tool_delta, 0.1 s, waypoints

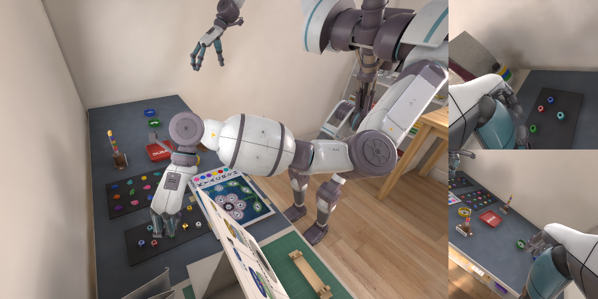R -64 295 1092, 0 100 0, -83 0 -55, 119, tips 21 -13 152, 30 130 154, 6 130 155. L -123 499 344, 0 100 0, 20 0 98, 7, tips 24 -39 133, 27 -78 136, 9 -54 93. Base. Camera 557, 2 59 81, 100 -3 0

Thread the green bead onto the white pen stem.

R500500500 L501494531500500501501t500500500m500500499 B500500500
